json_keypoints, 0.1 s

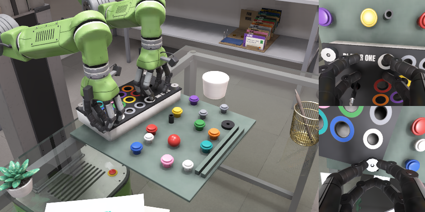R 424 -139 69, 0 0 -100, 99 13 0, 11, tips 18 -12 148, 18 15 147, -18 7 146, -18 -1 144. L 439 71 67, 0 0 -100, -14 -99 0, 40, tips 19 28 147, 18 -28 146, -18 -28 146, -18 28 146. Base. Camera 912 -600 551, -47 69 -55, 84 55 -2
{"right": {"points": [424.4, -139.5, 188.9, 408.8, -141.4, 69.0, 439.3, -137.5, 68.9], "thumb": [18.3, -12.0, 147.7], "index": [18.4, 14.7, 147.4], "middle": [-18.4, 7.2, 146.5], "ring": [-18.4, -0.9, 143.9]}, "left": {"points": [438.3, 71.3, 187.1, 434.6, 41.3, 67.1, 443.0, 100.6, 67.0], "thumb": [18.8, 27.5, 146.8], "index": [18.4, -28.3, 146.2], "middle": [-18.4, -28.2, 146.1], "ring": [-18.4, 27.9, 146.3]}, "base": [0.0, 0.0, 0.000]}

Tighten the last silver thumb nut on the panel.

{"right": {"points": [419.7, -138.4, 188.0, 409.3, -136.2, 68.0, 429.4, -140.0, 67.9], "thumb": [18.5, 7.5, 138.5], "index": [18.4, -12.1, 133.9], "middle": [-18.4, -15.3, 134.1], "ring": [-18.4, 16.7, 133.4]}, "left": {"points": [437.7, 72.1, 179.6, 433.5, 42.4, 59.7, 441.7, 101.5, 59.6], "thumb": [18.9, 27.7, 147.0], "index": [18.4, -28.1, 146.6], "middle": [-18.4, -26.9, 146.6], "ring": [-18.4, 27.7, 146.8]}, "base": [0.0, -0.2, 0.000]}
